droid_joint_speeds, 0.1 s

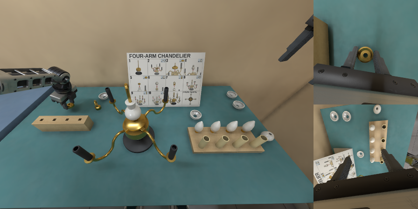R joints 145 72 -110 113 -74 107 -61, 364 -352 355, 20 -8 -98, -97 -18 -18, 76. L joints 92 47 -124 57 -95 65 -83, 543 504 42, 7 38 -92, 99 -16 0, 39. Torso joints 360. Base. Head 0 46. Camera 121 0 475, 70 0 -72, 0 -100 0

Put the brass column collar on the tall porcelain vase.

[-0.01, -0.01, 0.00, -0.01, 0.00, -0.01, 0.00, 0.31, 0.59, 0.36, -0.03, 1.17, -0.33, 0.32, 0.13, 1.00, -0.001, 0.000, 0.000, 0.00, 0.00, 0.00]
